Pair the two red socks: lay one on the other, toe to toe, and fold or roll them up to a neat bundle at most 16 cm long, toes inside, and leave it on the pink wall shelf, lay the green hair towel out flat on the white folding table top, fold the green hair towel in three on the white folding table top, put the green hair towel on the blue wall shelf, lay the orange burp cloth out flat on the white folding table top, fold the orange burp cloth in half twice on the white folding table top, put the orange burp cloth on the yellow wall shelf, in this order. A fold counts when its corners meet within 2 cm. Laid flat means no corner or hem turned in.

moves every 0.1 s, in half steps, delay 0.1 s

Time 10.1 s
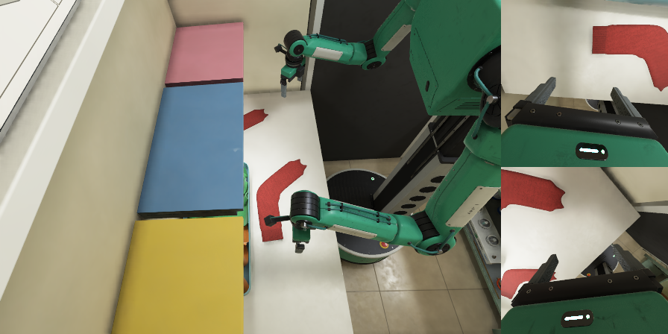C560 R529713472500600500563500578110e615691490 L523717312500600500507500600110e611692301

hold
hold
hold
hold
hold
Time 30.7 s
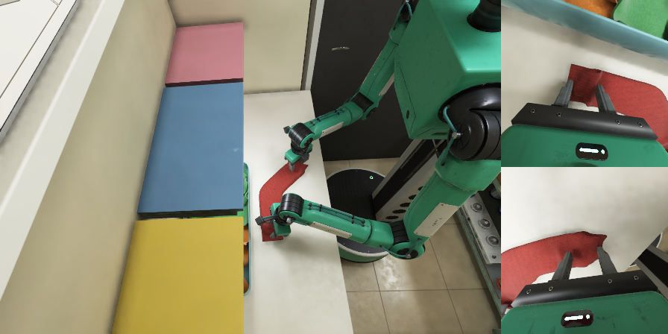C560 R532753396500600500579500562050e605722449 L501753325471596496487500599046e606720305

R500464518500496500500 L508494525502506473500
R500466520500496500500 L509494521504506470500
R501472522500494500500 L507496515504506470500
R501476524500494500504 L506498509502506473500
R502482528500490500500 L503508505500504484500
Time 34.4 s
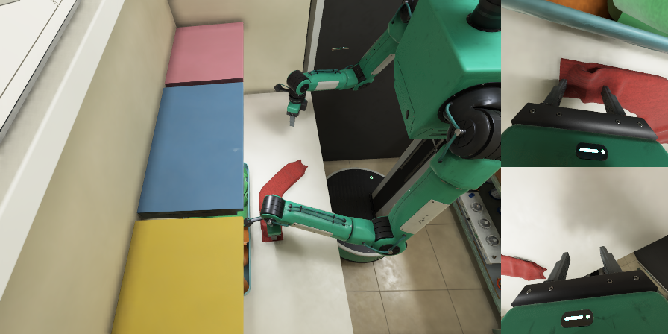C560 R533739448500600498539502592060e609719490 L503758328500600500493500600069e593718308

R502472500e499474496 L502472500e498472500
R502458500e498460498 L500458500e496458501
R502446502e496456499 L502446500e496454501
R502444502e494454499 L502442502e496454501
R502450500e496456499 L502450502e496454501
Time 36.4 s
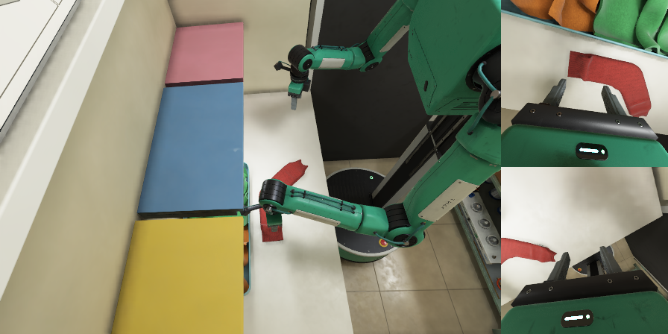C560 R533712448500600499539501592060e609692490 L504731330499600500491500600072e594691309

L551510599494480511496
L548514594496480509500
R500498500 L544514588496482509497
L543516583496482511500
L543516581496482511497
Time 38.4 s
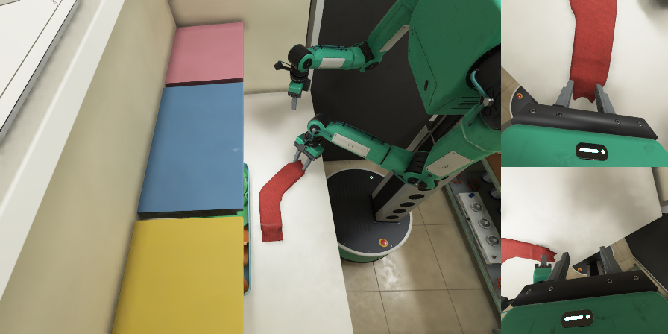C560 R533712449500600499539502592060e609692489 L535751395472593476434500575042e625696353

L503524505497494505495
L505516503498496502500
L502512500
L502508500
L502506498
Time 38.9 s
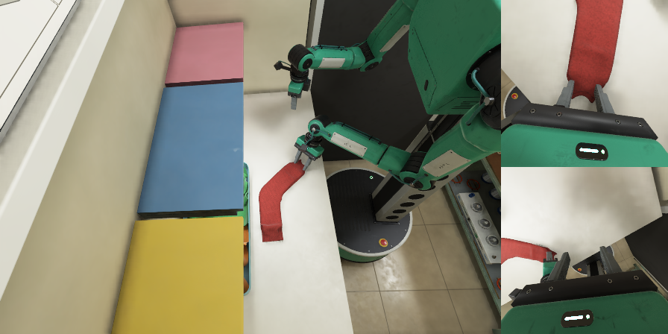C560 R533712449500600498539502592060e609692489 L536757397471591472431500572040e623696353

hold
hold
hold
L502502498500500500493
hold
hold
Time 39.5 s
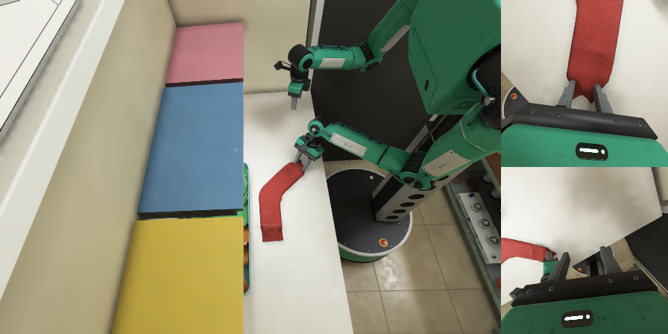C560 R533712449500600499539502592060e609692489 L535757397470591472431500572034e623696353

hold
L503502497500500500496
hold
hold
hold
L502502498500500498494
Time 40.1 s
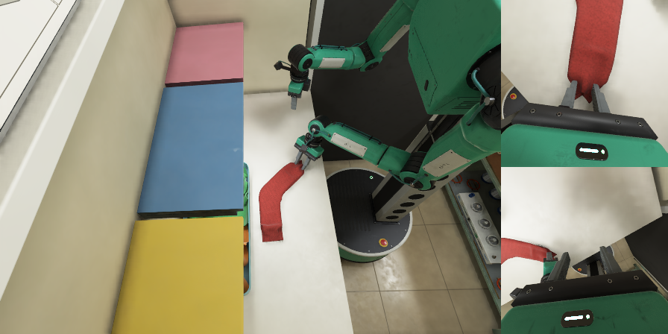C560 R533712449500600499539502592060e609692489 L535757397470591472431500572030e623696353

hold
hold
hold
L503502497500500500496
hold
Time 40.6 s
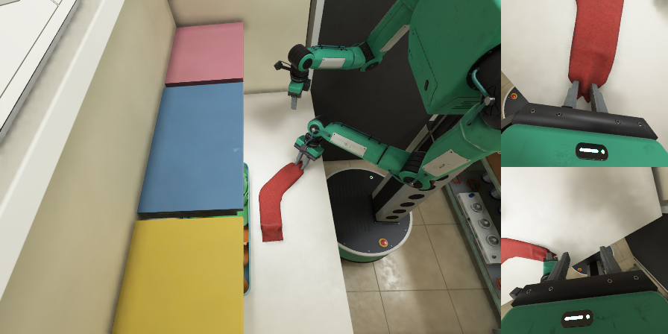C560 R533712449500600498539502592060e609692489 L535757397471591472431500572024e623696354

hold
hold
L503502497500500500495
hold
hold
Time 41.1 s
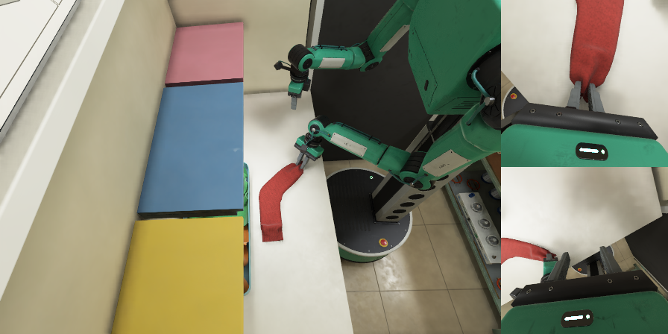C560 R533712449500600498539502592060e609692489 L536757397470591472431500572015e623696353

hold
L502504498500500498495
hold
hold
L503502497502500500500
L503502497502500500497
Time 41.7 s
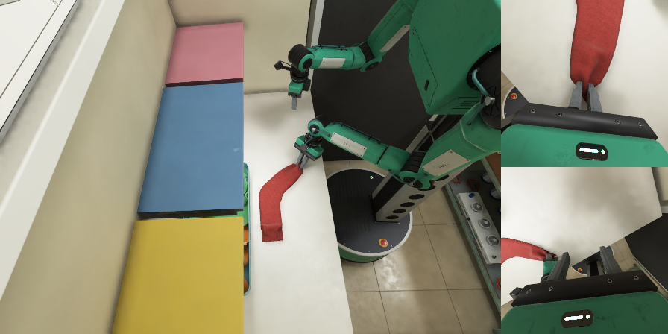C560 R533712449500600499539502592060e609692489 L535757397471591472431500572010e623696354

L503504497500500500497
hold
hold
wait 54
L501492496503500497500
L501480496505498495500
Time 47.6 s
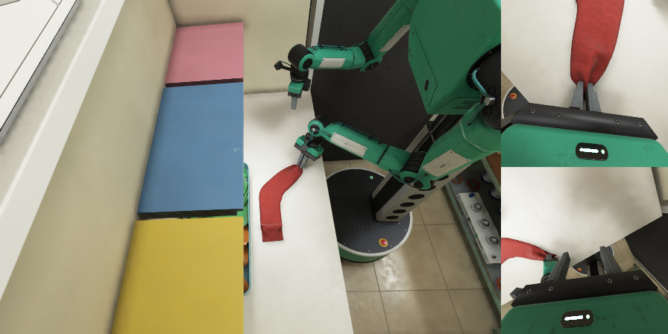C560 R533712449500600499539502592060e609692489 L535757397470591472431500572007e623696354

L499470494507496494500e495502497
L496468493509496494500
L491466488509496494500
L486466485508496492500
L482464482510494492500
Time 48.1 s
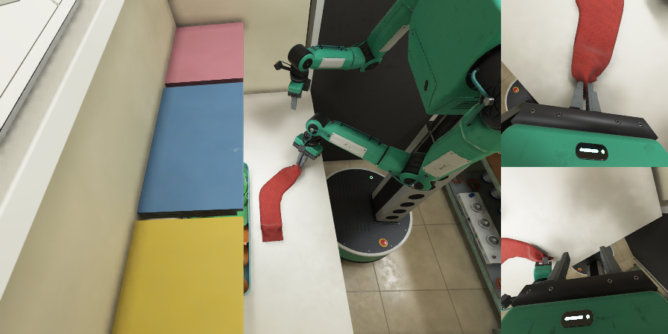C560 R533712449500600499539502592060e609692489 L534751395476594477429499570007e623697353

L478464476510494492500
L473466471510494492500
L468468466510494490500
L461472462512494489500
L458476458512494491500
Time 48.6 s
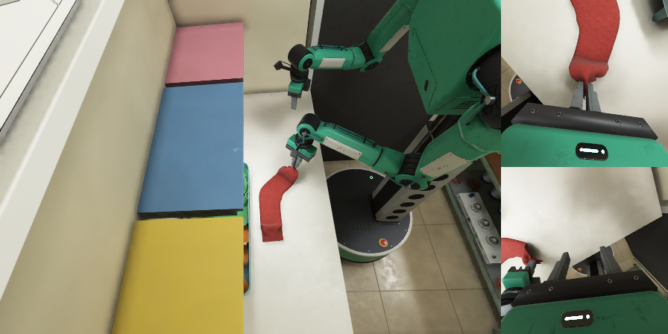C560 R533712448500600498539502592060e609692489 L528742389484598485425498566007e618697353

L455480455512494491500
L455486453512494489500
L460494449512494489500
L466500450512494491500e460498478
L473506451512492491500
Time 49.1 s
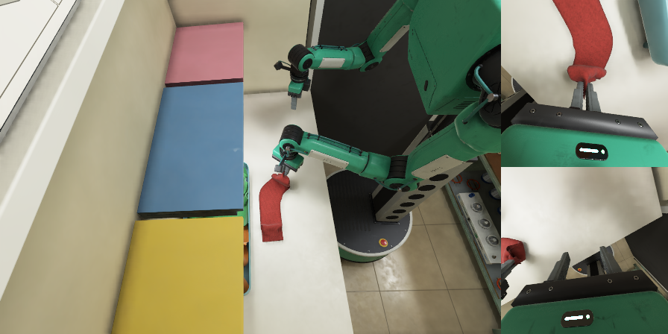C560 R533712448500600499539502592060e609692489 L516738378494600496422498562007e607696351

L475510452512492491500
L478516456512494491500
L479520462512494491500
L480524467512494491500
L484524473510494492500
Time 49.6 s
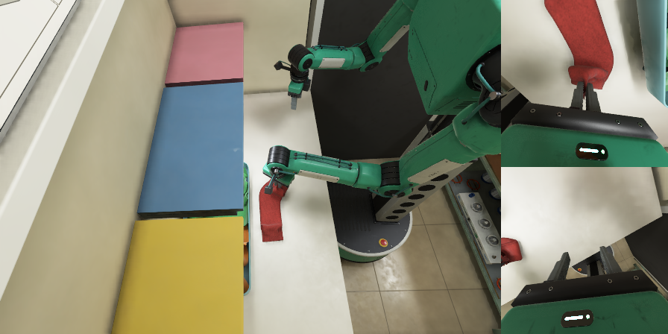C560 R533712448500600499539501592060e609692490 L510742366502600507418498557007e600695346

L489526478510496492500
L492526483508496492500
L495524487509496494500
L498522492509496494500
L499520496507496494500
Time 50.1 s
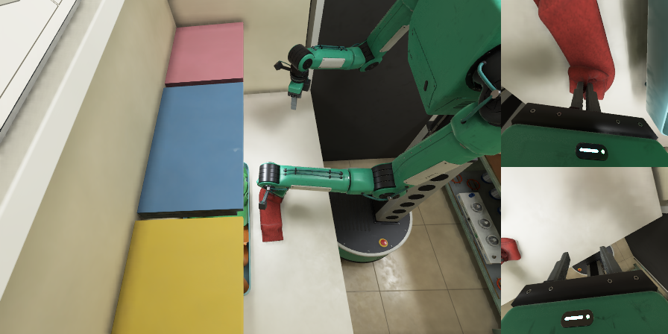C560 R533712448500600499539501592060e609692490 L506749361510598516415499553007e594694344

L500518498505496497500
L502512498
L504504499502500500500
hold
hold
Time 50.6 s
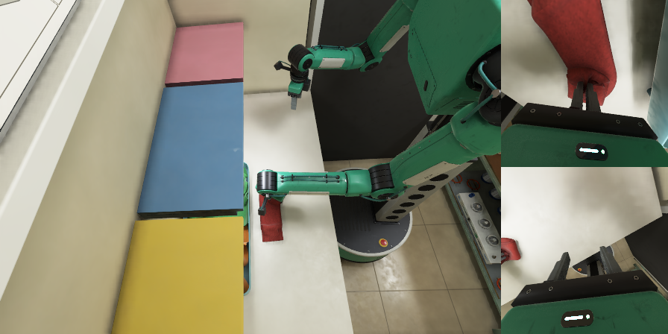C560 R533712448500600499539501592060e609692490 L506753360512597521414499551007e593694344

hold
hold
L502500498
L501500496
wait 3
L508502498498496500500
L514506497496492501500
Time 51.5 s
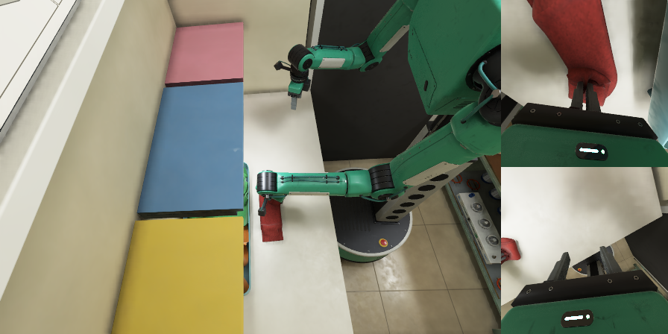C560 R533712448500600499539501592060e609692490 L506753360512597521414500552007e592694343

L516508497497490503500
L512504497497490503505
hold
hold
hold
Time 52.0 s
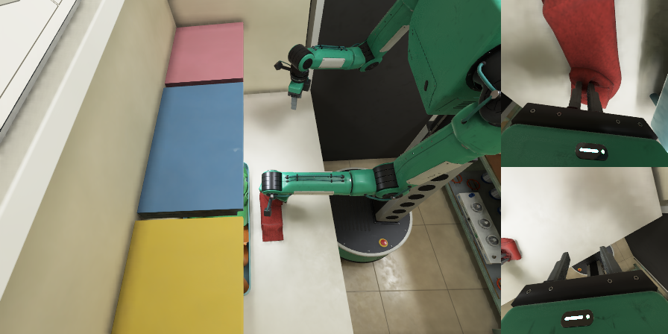C560 R533712448500600499539501592060e609692490 L509754359509598519411500545012e596695345

L502500498500500500512
L502498498
L502496498500500500512
hold
L502494500
